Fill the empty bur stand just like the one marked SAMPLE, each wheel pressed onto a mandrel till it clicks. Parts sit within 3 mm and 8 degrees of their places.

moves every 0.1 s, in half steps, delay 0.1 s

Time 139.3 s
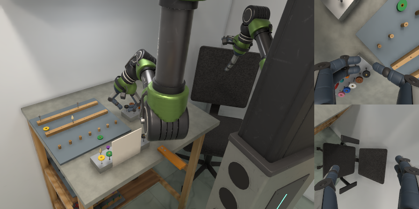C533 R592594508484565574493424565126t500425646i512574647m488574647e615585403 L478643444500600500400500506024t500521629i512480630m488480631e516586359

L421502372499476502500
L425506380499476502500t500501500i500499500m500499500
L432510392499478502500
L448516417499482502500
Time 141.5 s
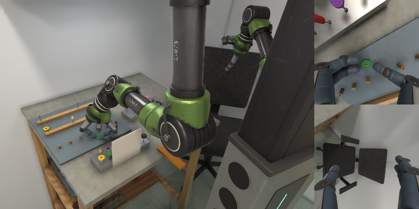C533 R592594508485565574493424565126t500425646i512574647m488574647e615585403 L460657418500600500401500488026t500522629i512479630m488479630e526584351

Lt500497501i500504500m500504500
Lt500496501i500505500m500505500
Lt500496500i500505500m500505500
L503504499501500498500t500495500i500505500m500505500
Lt500495500i500505500m500505500
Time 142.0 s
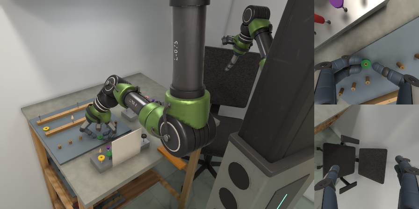C533 R592594507485565574493424565126t500425646i512574647m488574647e615585403 L460656418500600500401500488018t500519629i512484630m488484630e526584351

Lt500495500i500505500m500505500
Lt500495500i500505500m500505500
Lt500497499i500502499m500502499
Lt500492495i500506496m500506496
Lt500489492i500508494m500508494
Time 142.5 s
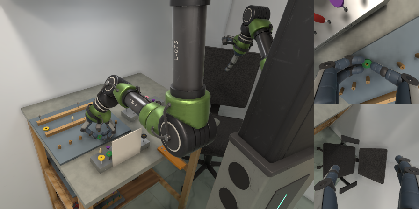C533 R593594507485565574493424565126t500425646i512574647m488574647e615585403 L460656418500600500401500488012t500516629i512487631m488487631e526584351

Lt500492495i500506496m500506496
Lt500493497i500507497m500507497
Lt500492497i500508496m500507496
Lm500508496
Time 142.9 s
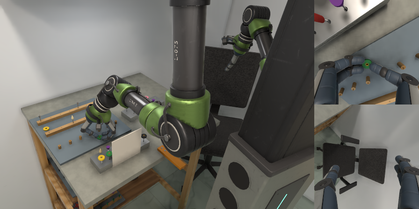C533 R592594508485565574493424565126t500425646i512574647m488574647e615585403 L460656418500600500401500488010t500514627i512487630m488488631e526584351

hold
Lt500491495i500509495m500509495
hold
L502498497
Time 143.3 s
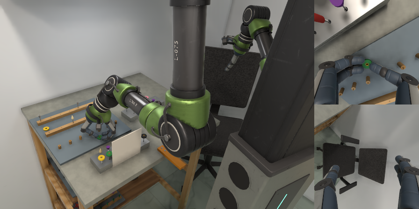C533 R592594508485565574493424565126t500425646i512574647m488574647e615585403 L460656418500600500401500488010t500514627i512487630m488488631e526584351

L502488497t500489495i500510495m500510495
L497476505500502500500
L482462522500506500500t500488493i500510494m500510494
L465454544500512500500
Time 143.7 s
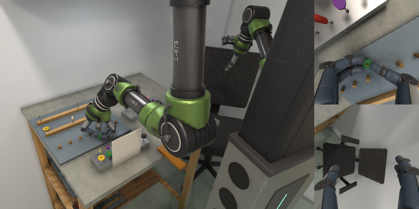C533 R592594508485565574493424565126t500425646i512574647m488574647e615585403 L460654419500600500401500489009t500515628i512488630m488488631e526584351

L445454569500516500500t500487492i500511494m500511494
L432456587500520500500
L424458598500522500500
L422456602500524500500
